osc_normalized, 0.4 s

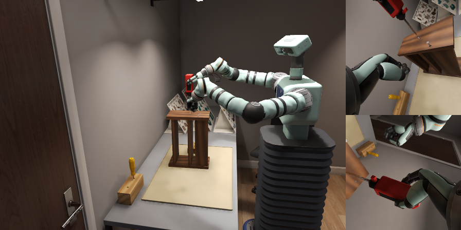R 590 16 548, 83 -21 -52, 29 95 8, 37, tips 5 13 104, 19 61 105, 5 64 105. L 557 199 408, 4 -3 -100, -77 64 -5, 0, tips 29 -54 86, 17 -35 53, 5 -33 53. Base. Camera 370 1484 821, 21 -93 -31, -98 -21 -4

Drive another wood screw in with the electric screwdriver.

[0.000, 0.007, -0.021, 0.000, 0.000, 0.000, 0.47, 0.000, 0.000, 0.000, 0.000, 0.000, 0.000, 0.000, 0.000, 0.000, 0.000, 0.000, 0.000, 0.000, 0.000, 0.000, 1.00, 0.000, 0.000, 0.000, 0.000, 0.000, 0.000, 0.000, 0.000, 0.000, 0.000, 0.000, 0.000]
